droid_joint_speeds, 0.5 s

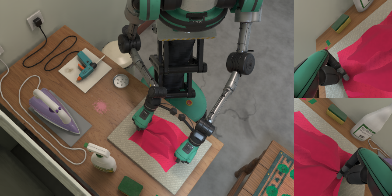R joints 1 13 -15 112 -20 -86 59, 435 -237 27, -1 0 -100, 73 -68 -1, 0, tips 8 55 119, 20 35 119, 6 47 66, -10 43 56, -22 42 51. L joints 52 -1 -54 50 42 -49 -9, 581 -89 28, 0 1 -100, -69 73 1, 0, tips 8 -54 120, 19 -36 119, 6 -48 68, -10 -43 56, -22 -42 51. Torso joints 295. Camera 880 -322 1260, -44 8 -90, 9 99 5

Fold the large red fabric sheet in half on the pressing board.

[0.01, 0.00, 0.00, 0.01, 0.00, -0.01, -0.01, 0.77, -0.008, -0.099, 0.026, -0.014, 0.100, 0.028, 0.000, -0.005, 0.017, 0.001, -0.004, 0.016, 0.001, -0.002, 0.013, 0.00, 0.00, 0.00, 0.01, 0.00, -0.01, 0.00, 0.77, -0.007, 0.104, 0.026, -0.014, -0.100, 0.030, -0.001, 0.006, 0.013, 0.000, 0.005, 0.018, -0.001, 0.004, 0.010, 0.000]
